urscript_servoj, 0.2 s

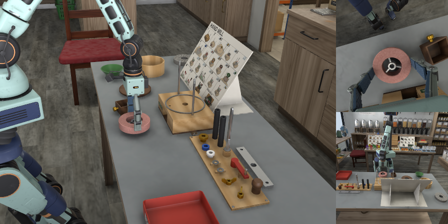R joints 4 36 -21 121 28 27 -25, 406 -154 841, 0 0 -100, 37 93 0, 115. Torso joints 372. Base. Camera -198 -1137 1521, 53 69 -49, 80 -60 2
servoj([0.0686, 0.6298, -0.3744, 2.1193, 0.4877, 0.4758, -0.4387])
rq_move(42)
set_torso([0.372])
set_base([0.000, 0.000, 0.0000])

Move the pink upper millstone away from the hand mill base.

servoj([0.1453, 0.5897, -0.3796, 2.1584, 0.4692, 0.4635, -0.5123])
rq_move(60)
set_base([0.000, 0.000, -0.0001])
